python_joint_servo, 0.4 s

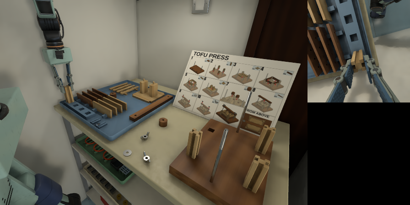R joints -43 37 30 112 -29 39 -20, 208 419 100, 0 0 -100, -93 -36 0, 27. Torso joints 405. Base. Camera 232 -384 382, 45 77 -46, 87 -49 2
arm.servo_j([-0.742, 0.638, 0.531, 1.950, -0.499, 0.684, -0.357])
arm.gripper.move(0.027)
torso.move(0.405)
base.move(0.000, 0.000, 0.000)

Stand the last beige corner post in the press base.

arm.servo_j([-0.712, 0.591, 0.566, 1.940, -0.462, 0.739, -0.389])
arm.gripper.move(0.014)
